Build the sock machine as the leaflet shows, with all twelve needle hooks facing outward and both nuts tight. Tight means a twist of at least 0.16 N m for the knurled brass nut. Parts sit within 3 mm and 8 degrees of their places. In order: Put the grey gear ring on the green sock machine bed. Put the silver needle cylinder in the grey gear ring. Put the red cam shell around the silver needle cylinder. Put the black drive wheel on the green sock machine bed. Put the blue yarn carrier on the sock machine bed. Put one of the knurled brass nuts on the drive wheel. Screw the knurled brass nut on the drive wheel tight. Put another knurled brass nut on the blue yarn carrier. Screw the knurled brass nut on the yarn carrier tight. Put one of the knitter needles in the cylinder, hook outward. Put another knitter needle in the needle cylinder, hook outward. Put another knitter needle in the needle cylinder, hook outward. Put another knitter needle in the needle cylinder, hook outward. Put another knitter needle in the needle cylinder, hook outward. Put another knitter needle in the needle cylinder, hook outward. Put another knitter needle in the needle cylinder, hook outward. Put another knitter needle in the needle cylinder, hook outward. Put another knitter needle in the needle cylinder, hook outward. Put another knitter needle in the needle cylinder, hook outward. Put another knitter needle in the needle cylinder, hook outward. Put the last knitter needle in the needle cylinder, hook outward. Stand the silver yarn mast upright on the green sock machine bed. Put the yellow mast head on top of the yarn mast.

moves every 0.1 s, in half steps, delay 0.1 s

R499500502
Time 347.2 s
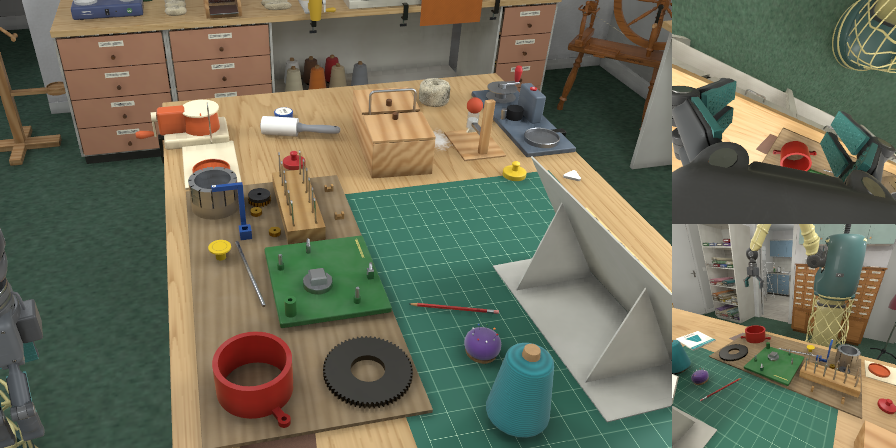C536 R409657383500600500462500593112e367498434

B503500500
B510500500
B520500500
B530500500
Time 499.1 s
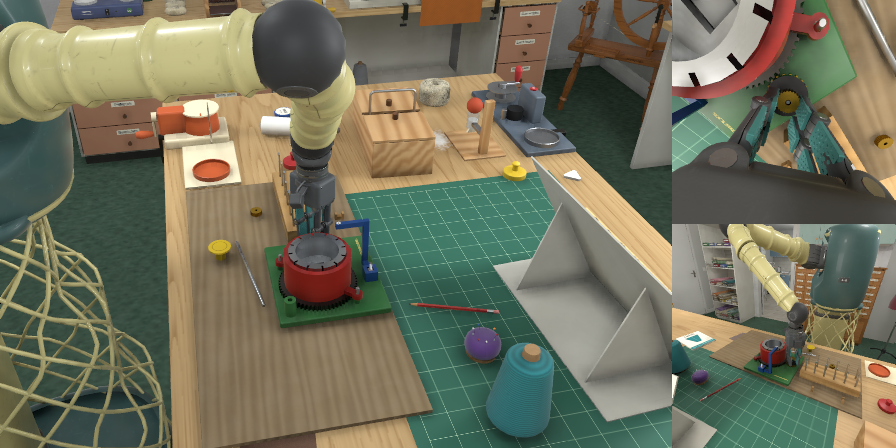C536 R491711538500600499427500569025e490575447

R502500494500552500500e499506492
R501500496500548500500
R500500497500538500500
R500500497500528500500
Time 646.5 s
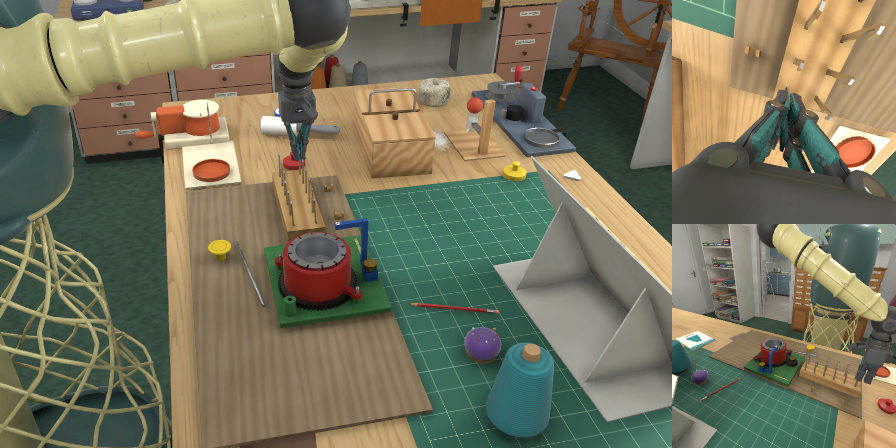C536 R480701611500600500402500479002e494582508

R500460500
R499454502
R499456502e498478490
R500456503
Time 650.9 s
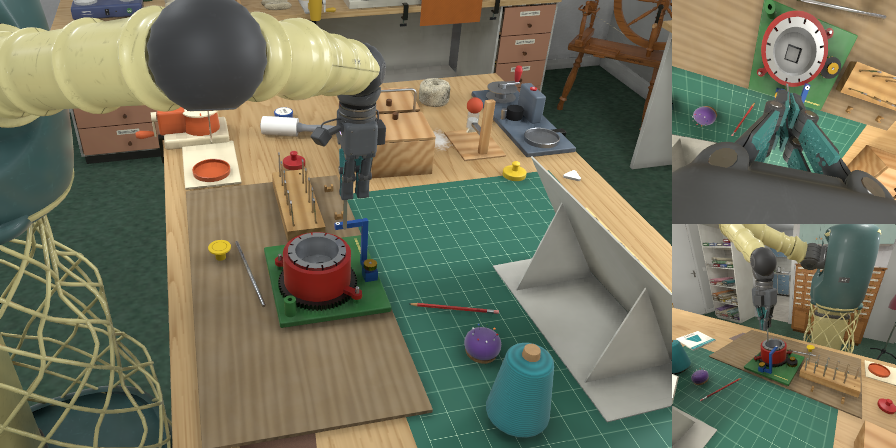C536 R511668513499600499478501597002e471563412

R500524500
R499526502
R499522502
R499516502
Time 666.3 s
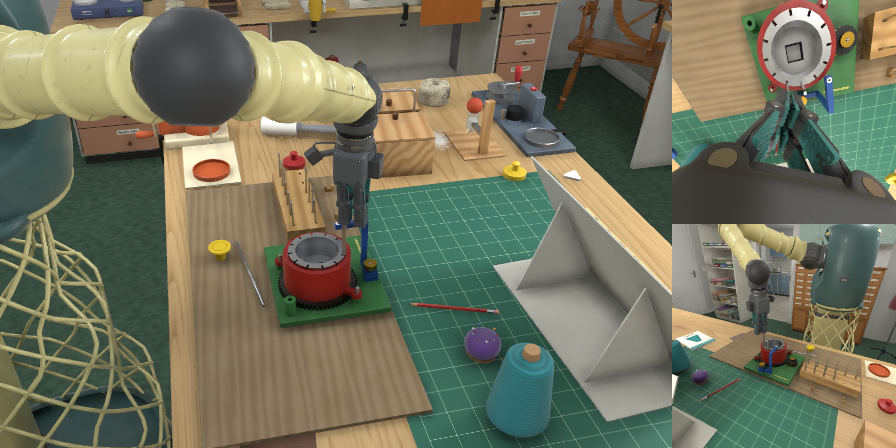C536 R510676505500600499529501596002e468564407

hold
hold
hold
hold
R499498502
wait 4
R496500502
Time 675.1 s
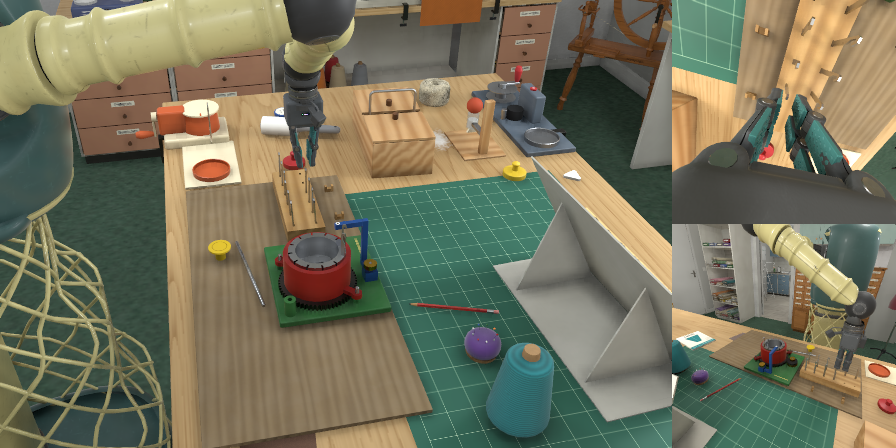C536 R485694591500600500402500479016e495574489

hold
hold
hold
R497510503
R496522505
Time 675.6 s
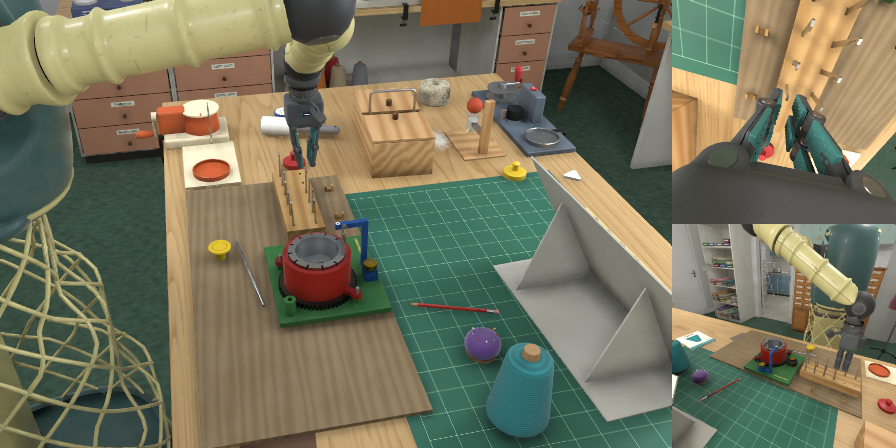C536 R485694590500600500402500479016e495574489

R496532505e503524508
R497532503
R500524500
R500514500
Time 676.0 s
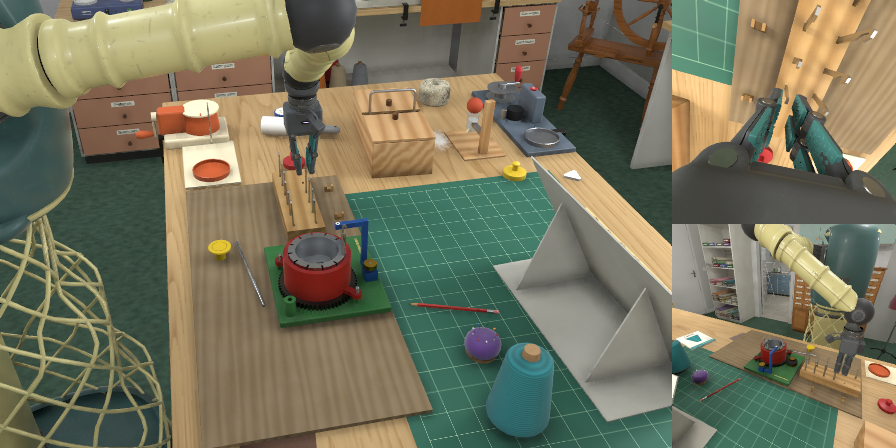C536 R485701591500600500402500479016e495578491

R500508500
hold
R500500500
hold
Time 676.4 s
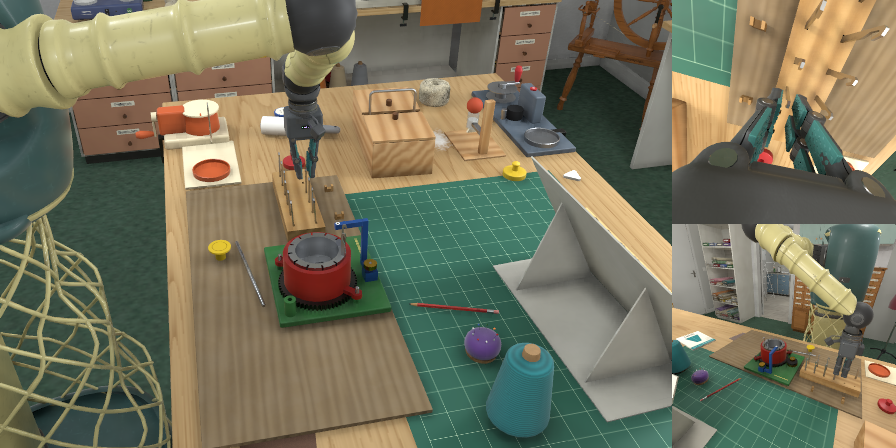C536 R485702591500600500402500479016e495579491

R498500499500500500484
hold
hold
hold
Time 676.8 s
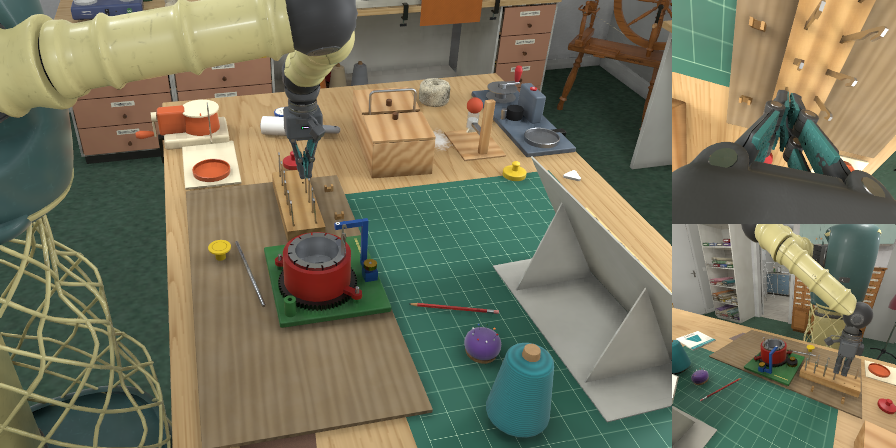C536 R485702591500600500402500479002e495579491

hold
hold
hold
hold
R499476502
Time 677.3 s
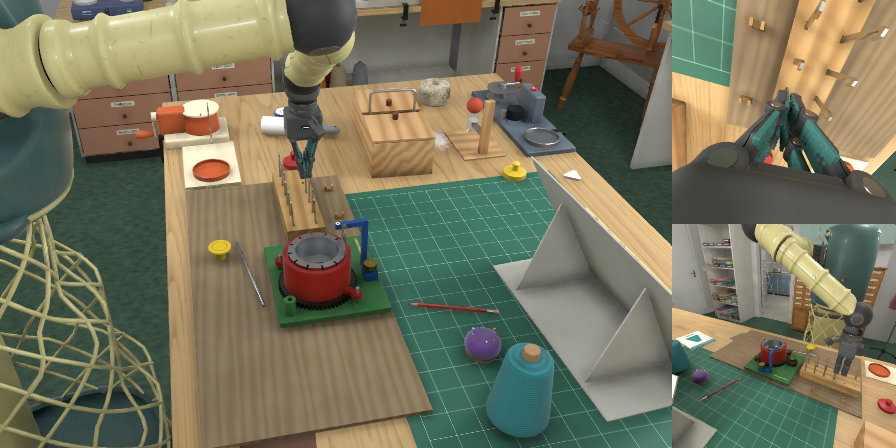C536 R485702591500600500402500479002e495579491

R499452502e496474486
R499426502
R499412502e491452476
R500404500
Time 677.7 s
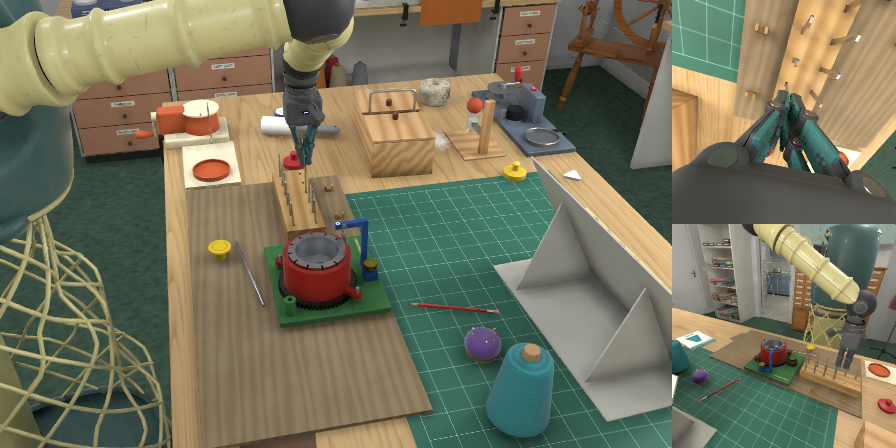C536 R485690591500600500402500479002e494573489

R500408497e490452472
R501422493500506500500
R503442484500514500500
R507458471499524502500
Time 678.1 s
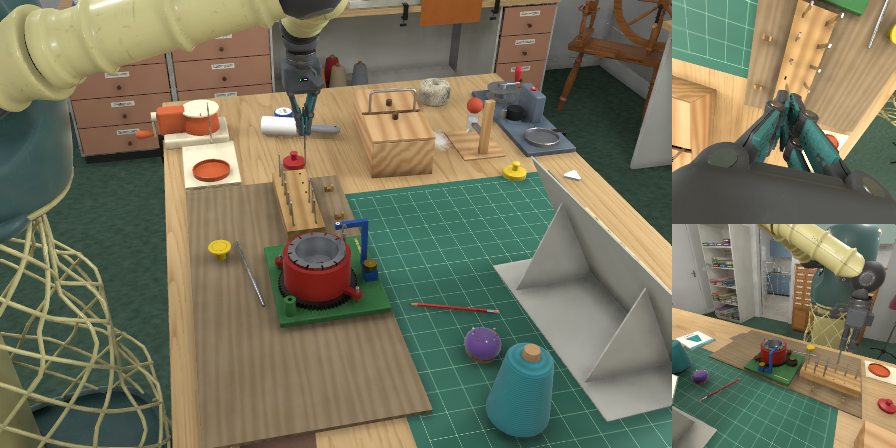C536 R485672590500600500402500482002e492562483

R510466461499532502500e491480455
R510478455500536500500
R511484454500536500500
R510486455499536502500e491486455
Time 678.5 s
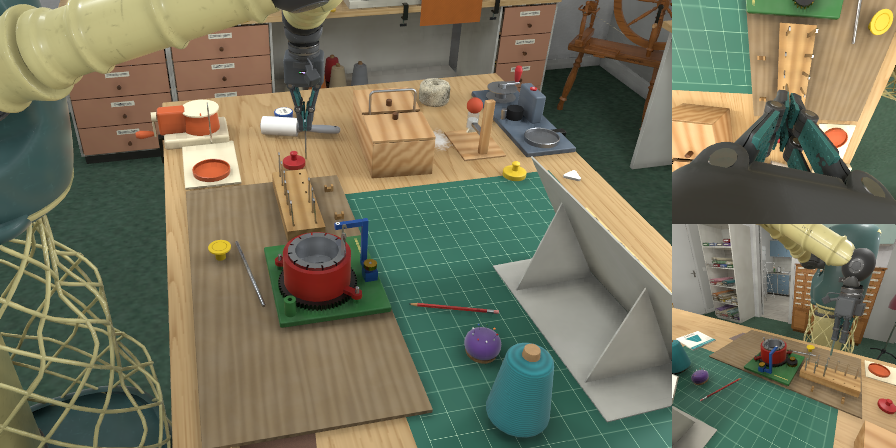C536 R487666580500600500400500509002e489556471

R510486455499536502500
R510486455500538500500
R510486455500538500500e490486457
R508486454498536499500
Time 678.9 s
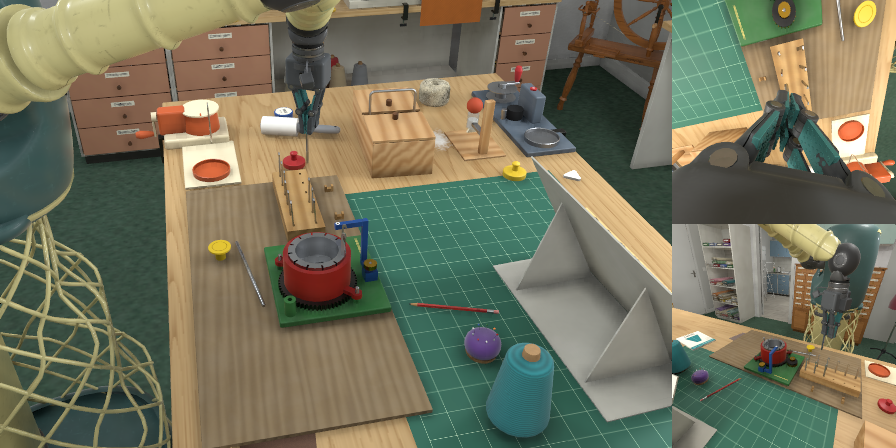C536 R489663571500600501406500533002e488554464

R510486455497536500500
R510488455499536502500e486492456
R509488457500536500500
R510492455500536500500e486496456
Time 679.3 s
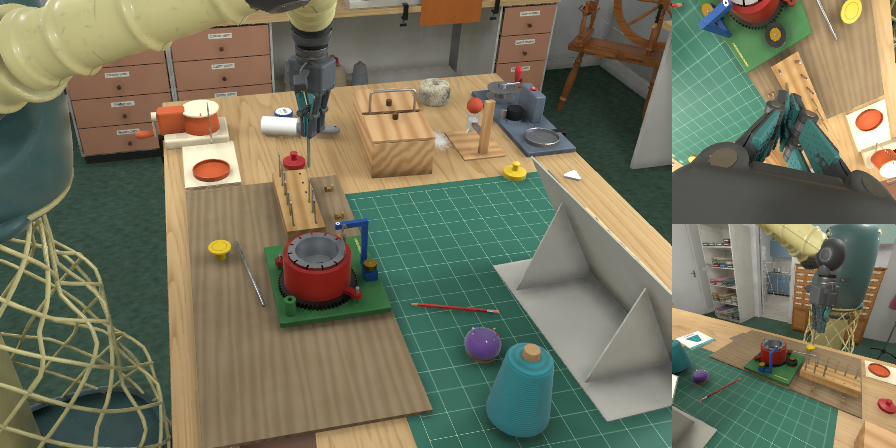C536 R491660561500600500418500558002e485551454

R511492454500536500500
R508496454499538502500
R510498455497536500500e487496460
R510498455498536499500
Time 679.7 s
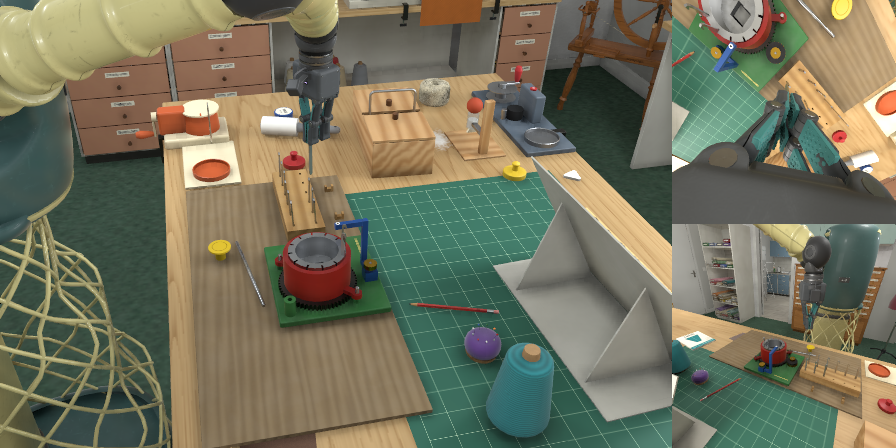C536 R494659550499600500440500580002e481550442

R510500455500536500500
R510500455500536500500
R510500455500536500500e485502460
R510500455497538500500
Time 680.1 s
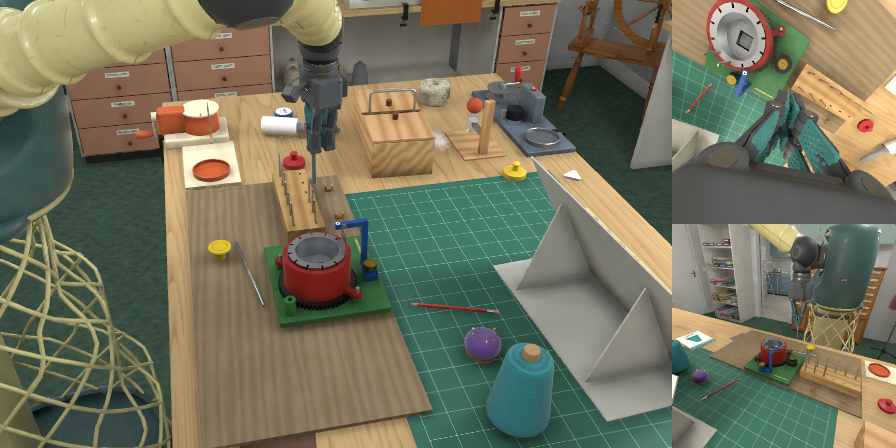C536 R496659540500600501464499593002e477549433

R511500454497538500500e485504460
R513498455500536500500
R511500454500536500500
R510498455500536500500
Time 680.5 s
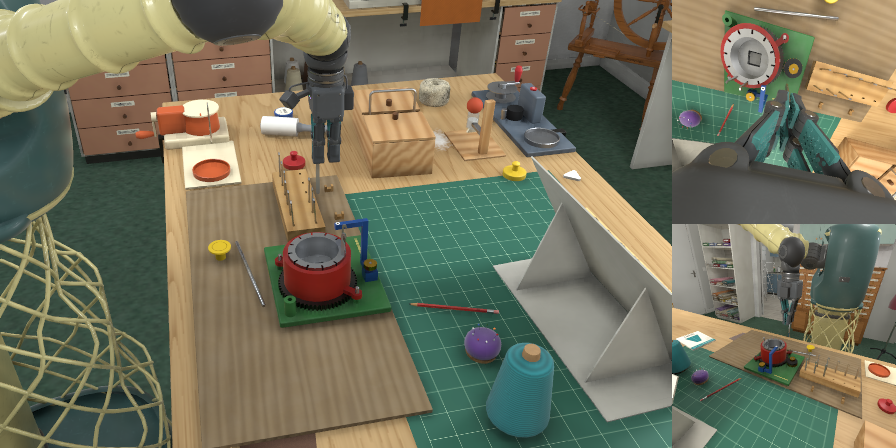C536 R498659530499600500491500600002e473550424

R509498457498536499500e480504462
R509500457498536499500
R509500457499536502500
R510498455499536502500
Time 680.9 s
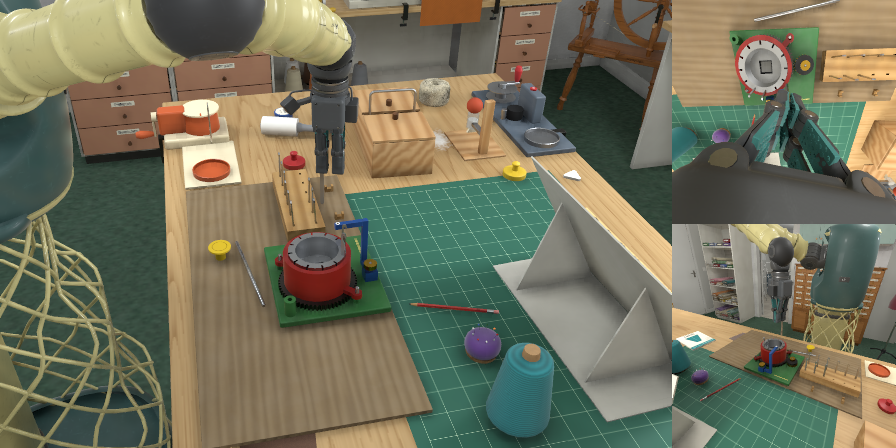C536 R500659520500600500518500598002e469551416

R508500454499538502500e478510462
R508500454500538500500
R508498454500536500500
R508498454498536499500
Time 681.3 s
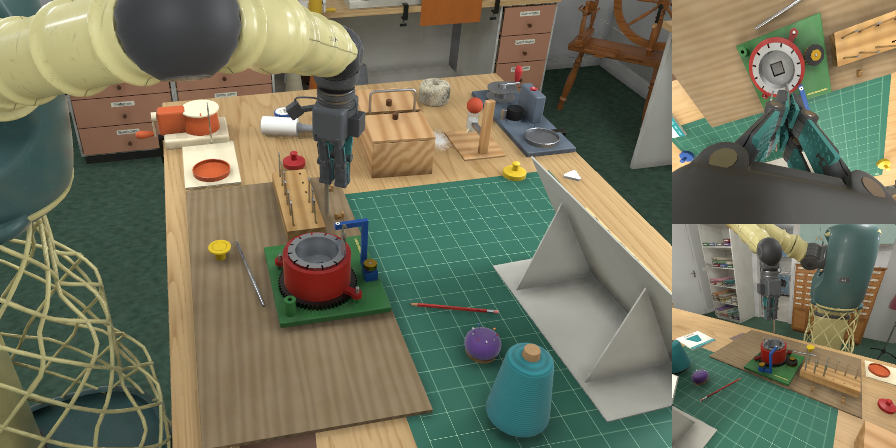C536 R502659511499600501542500591002e465553409

R508500454497536500500e478514462
R510502453499536502500
R511508454500536500500
R508524467500528500500
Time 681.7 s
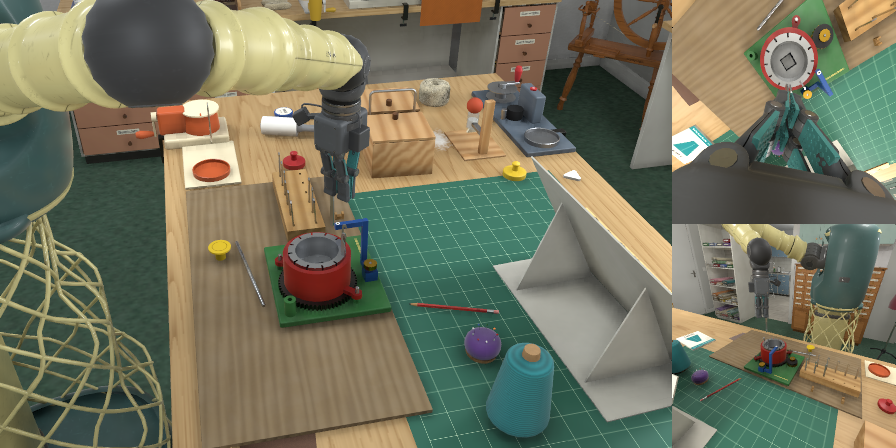C536 R505660500499600501567500574002e458557399

R504536480498518499500
R502532491497508500500
R500520500
R499516502e507510501
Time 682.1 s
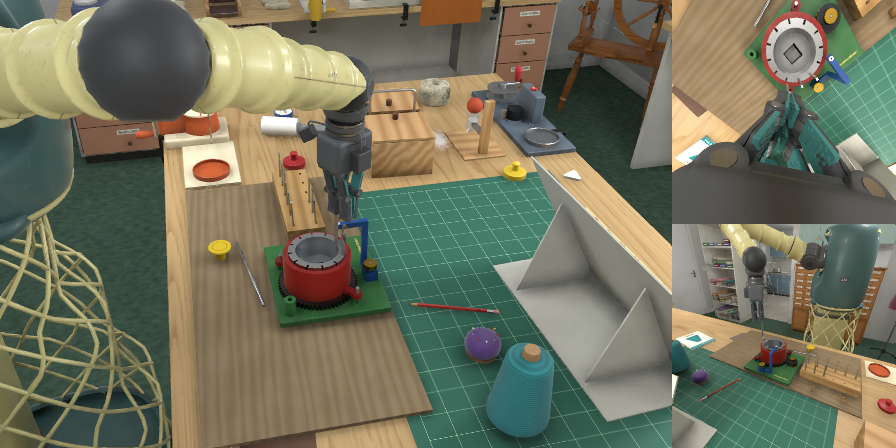C536 R505666497499600500573501568002e459558399

R499520502501500498500
R499524502
R499526502
R500524503
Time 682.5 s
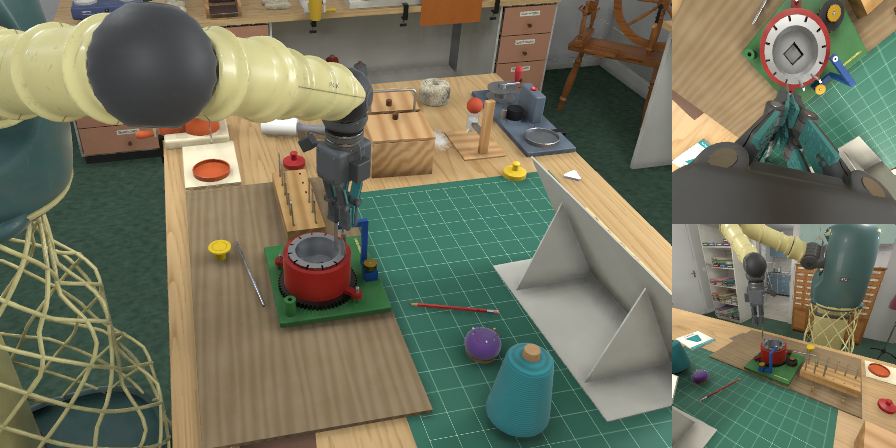C536 R505672497499600500573500568002e460560399

R500522503
R499518502
R498512499
hold
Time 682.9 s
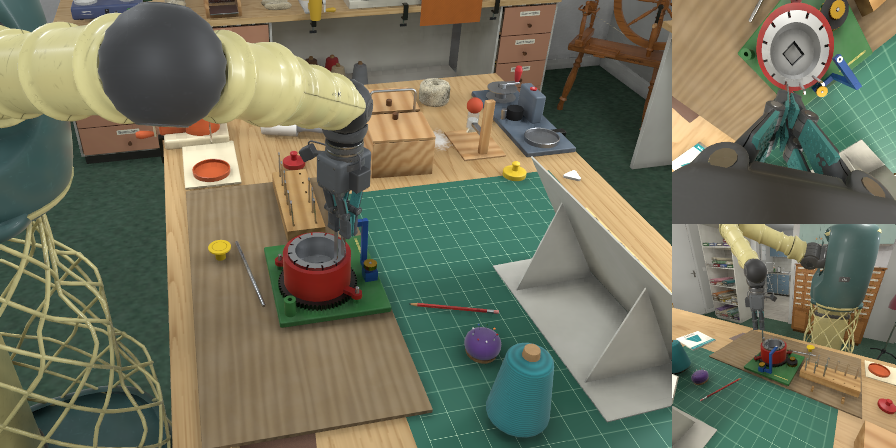C536 R505675497499600500573500568002e462561401

hold
R499500502
hold
hold
hold
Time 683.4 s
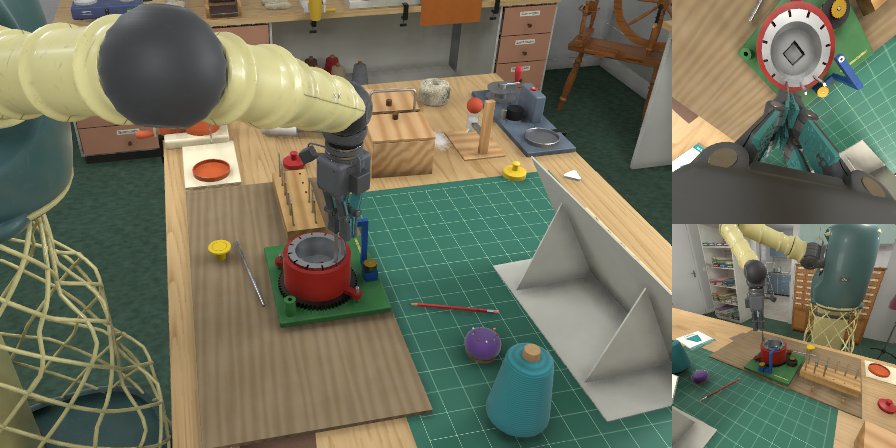C536 R505676497499600500573500568002e462561401

R499500502
R497502500
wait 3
R499500502
hold
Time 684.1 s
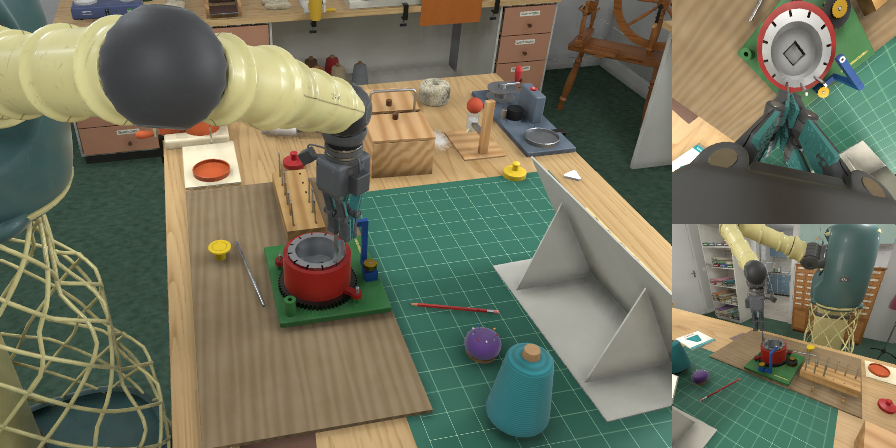C536 R505677497499600500573500568002e462561401

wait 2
R497502500
R497504500
R499506502
R500506503
R499504502
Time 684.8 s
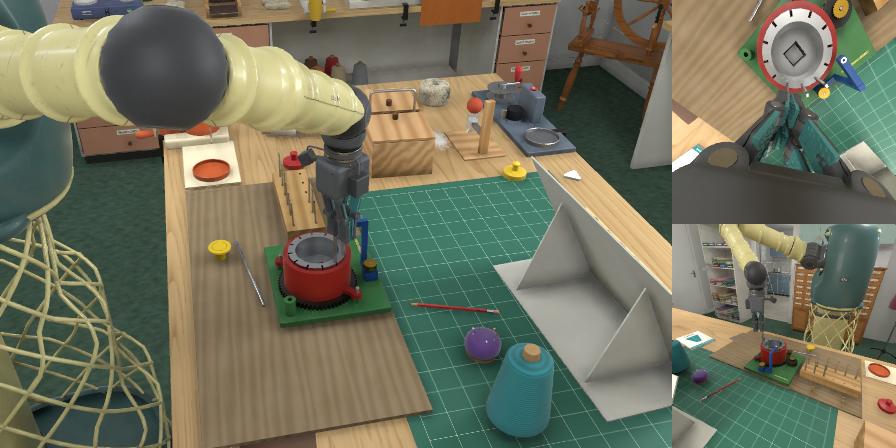C536 R505678497499600500573500568002e462561401

hold
hold
hold
hold
